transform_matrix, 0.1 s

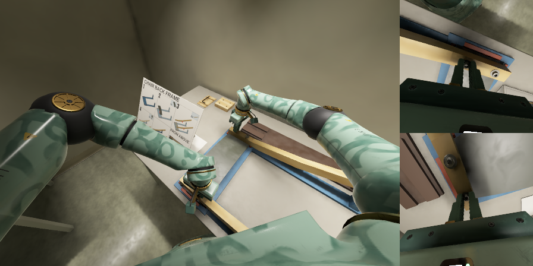R 567 -339 68, 0 0 -100, -45 89 0, 12. L 287 -61 69, 0 1 -100, 73 68 0, 12. Base. Head -14 49. Camera 130 -20 608, 64 -16 -75, -25 -97 0
right matrix: -0.891 -0.454 -0.003 0.567 -0.454 0.891 0.001 -0.339 0.002 0.002 -1.000 0.068; gripper: 0.012
left matrix: -0.685 0.729 -0.005 0.287 0.729 0.685 0.006 -0.061 0.008 0.000 -1.000 0.069; gripper: 0.012
base: 0.000 0.000 0.000
head: -0.248 0.851

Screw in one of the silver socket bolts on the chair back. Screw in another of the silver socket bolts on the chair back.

right matrix: -0.906 -0.423 0.002 0.568 -0.423 0.906 -0.001 -0.339 -0.002 -0.001 -1.000 0.068; gripper: 0.009
left matrix: -0.662 0.749 -0.014 0.286 0.749 0.662 0.005 -0.061 0.013 -0.007 -1.000 0.069; gripper: 0.009
head: -0.249 0.851
